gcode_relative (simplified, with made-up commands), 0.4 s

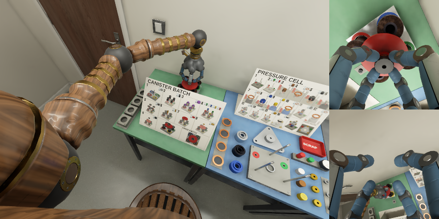R 744 -255 1682, 77 0 -64, -63 -19 -75, 60, tips 0 -40 179, 39 0 178, 0 40 179, -39 0 179. L 832 77 969, 1 0 -100, 100 5 1, 32, tips 0 26 178, 26 1 177, 0 -25 177, -25 0 177. Base. Camera 108 20 1641, 54 18 -82, 31 -95 0

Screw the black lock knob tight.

T2 G91 G1 X-0.3 Y0.0 Z-0.1 A0.1 B0.1 C-30.7 S35.4
T2 M100 (thumb) 0.0 12.1 5.5
T2 M100 (index) 17.5 -2.7 8.4
T2 M100 (middle) -2.4 -16.7 7.1
T2 M100 (ring) -18.1 -0.1 8.9
